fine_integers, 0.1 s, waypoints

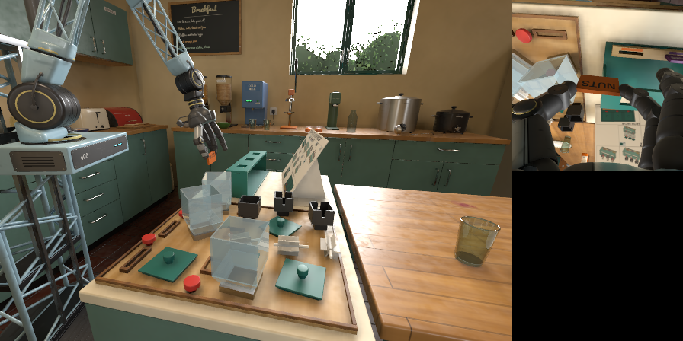R 528 151 201, 24 -11 -96, 28 96 -4, 64, tips 0 -44 175, 30 96 176, 0 42 178, -30 95 176. Base. Camera 651 -780 394, 7 96 -28, 100 -7 1
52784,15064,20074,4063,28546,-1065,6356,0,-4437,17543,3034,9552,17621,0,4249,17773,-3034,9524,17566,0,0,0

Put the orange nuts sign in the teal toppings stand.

56319,22843,16074,4060,27975,-675,4928,0,-1610,16849,3034,9611,17545,0,-53,16379,-3034,9485,17583,25,-2,4
